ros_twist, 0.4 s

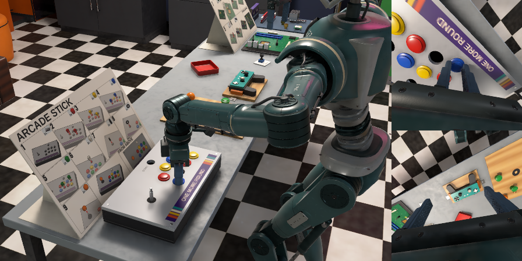R 353 -222 1147, 0 0 -100, 0 100 0, 110. L 259 502 922, 0 0 -100, -67 74 0, 23. Base. Camera -300 1214 1629, 49 -69 -53, -81 -58 1

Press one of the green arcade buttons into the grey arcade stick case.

right_twist: {linear: {x: 0.000, y: 0.000, z: 0.000}, angular: {x: 0.00, y: 0.00, z: 0.00}}
right_gripper: {position: 0.110}
left_twist: {linear: {x: 0.002, y: -0.005, z: 0.012}, angular: {x: 0.00, y: 0.00, z: 0.00}}
left_gripper: {position: 0.038}
cmd_vel: {linear: {x: 0.000, y: 0.000}, angular: {z: 0.000}}
